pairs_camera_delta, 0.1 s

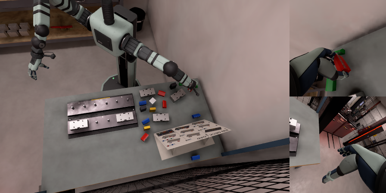R -644 -147 1057, -8 41 91, -56 73 -38, 81, tips 13 -10 103, 18 89 104, 3 90 105, -11 90 102. L 384 -69 1389, -9 42 90, -67 65 -37, 50, tips 12 -10 105, 18 -72 106, 3 -72 105, -11 -65 102. Base. Camera 2129, 8 -41 -91

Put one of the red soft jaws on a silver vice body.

R: position x=-1 y=+0 z=+0 rotation rx=+0.0 ry=+0.1 rz=+0.0 | L: position x=-24 y=+4 z=-41 rotation rx=-0.7 ry=+3.5 rz=+6.6 grip=-15 thumb thumb_x=+1 thumb_y=-21 thumb_z=-4 index index_x=-1 index_y=+15 index_z=-2 middle middle_x=+0 middle_y=+9 middle_z=-1 ring ring_x=+0 ring_y=+1 ring_z=+0 | base forward=+0 left=+0 turn_left=+0.0
